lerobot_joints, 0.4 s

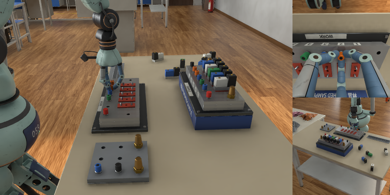R joints -21 15 129 -7 28 -29, 320 133 885, -1 0 -100, 56 83 0, 10, tips 0 -14 146, 11 6 146, -11 7 146. Torso joints 255. Base. Camera 381 -812 1294, 7 89 -44, 100 -9 -2
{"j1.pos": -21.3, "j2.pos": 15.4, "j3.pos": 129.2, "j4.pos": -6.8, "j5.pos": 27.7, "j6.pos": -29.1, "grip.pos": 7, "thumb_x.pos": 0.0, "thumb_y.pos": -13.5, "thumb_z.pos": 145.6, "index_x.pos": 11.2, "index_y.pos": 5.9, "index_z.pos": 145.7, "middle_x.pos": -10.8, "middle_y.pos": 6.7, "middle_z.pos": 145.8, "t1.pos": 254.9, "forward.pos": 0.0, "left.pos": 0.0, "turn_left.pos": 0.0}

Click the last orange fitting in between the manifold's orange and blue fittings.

{"j1.pos": -20.3, "j2.pos": 13.0, "j3.pos": 129.0, "j4.pos": -6.0, "j5.pos": 30.0, "j6.pos": -30.9, "grip.pos": 14, "thumb_x.pos": 0.0, "thumb_y.pos": -19.6, "thumb_z.pos": 145.3, "index_x.pos": 16.3, "index_y.pos": 8.5, "index_z.pos": 145.4, "middle_x.pos": -15.8, "middle_y.pos": 9.4, "middle_z.pos": 145.3, "t1.pos": 255.0, "forward.pos": 0.0, "left.pos": 0.0, "turn_left.pos": 0.0}
